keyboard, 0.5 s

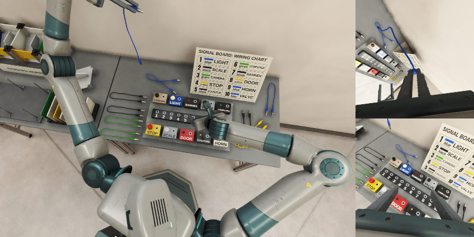R 111 903 357, -16 82 55, 96 0 28, 100. L -178 590 697, 69 71 11, 39 -50 78, 12. Base. Camera 1157, 0 94 35, 100 0 0

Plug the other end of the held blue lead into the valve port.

L> x12
